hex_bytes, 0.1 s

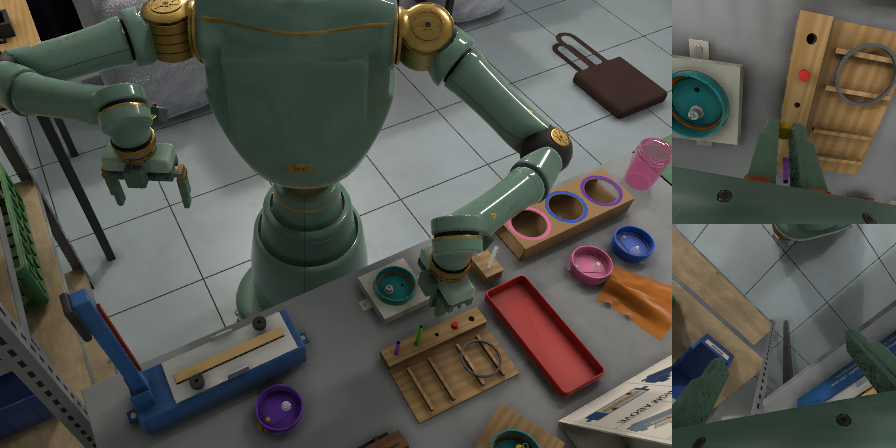R -321 824 713, 0 100 0, 100 0 -4, 110. L 198 955 572, 0 100 -1, 39 -1 -92, 11. Base. Camera 1058, 1 78 62, 100 -1 0

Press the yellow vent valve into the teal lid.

8008008008008008000007FA6FD7C77F57FD7D3FF1800800800
